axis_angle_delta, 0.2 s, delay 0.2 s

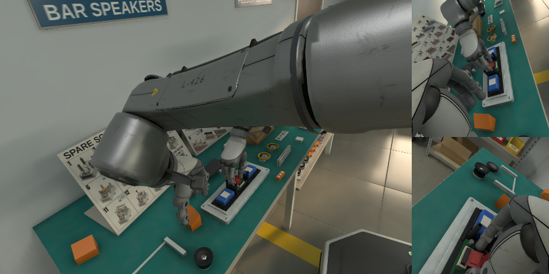R 592 200 49, -6 2 -100, 17 99 1, 15, tips 15 28 134, 17 73 135, 7 47 81, -11 43 72. L 566 486 218, 0 0 -100, -21 98 0, 66, tips 12 -10 134, 26 -92 135, 7 -92 135, -11 -44 71. Base. Camera 347 744 565, 48 -73 -49, -86 -49 -11

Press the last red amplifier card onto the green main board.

right position: 0.0 0.0 -0.1; gripper: 0.6; thumb: 0.1 0.7 0.0; index: 0.0 -0.4 0.0; middle: -0.1 0.0 0.0; ring: 0.0 0.0 0.0
left position: 0.0 0.0 0.0; gripper: 6.6; thumb: 0.0 0.0 0.0; index: 0.0 0.0 0.0; middle: 0.0 0.0 0.0; ring: 0.0 0.0 0.0
base: 0.0 0.0 0.0
